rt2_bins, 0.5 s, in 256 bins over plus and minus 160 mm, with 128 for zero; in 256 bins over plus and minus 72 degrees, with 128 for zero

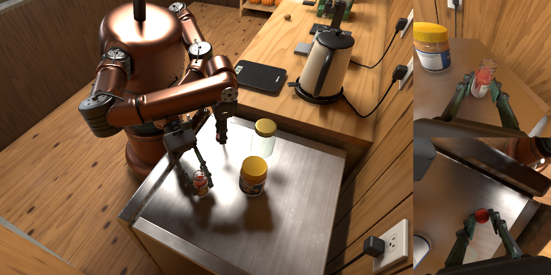R 620 -289 25, 0 0 -100, -64 77 0, 38. L 657 -514 43, 74 -52 -42, -58 -82 0, 41. Camera 876 -834 704, -33 57 -76, 89 46 -5

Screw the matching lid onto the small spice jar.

0 138 94 177 128 128 153 209 128 128 128 128 128 128 201
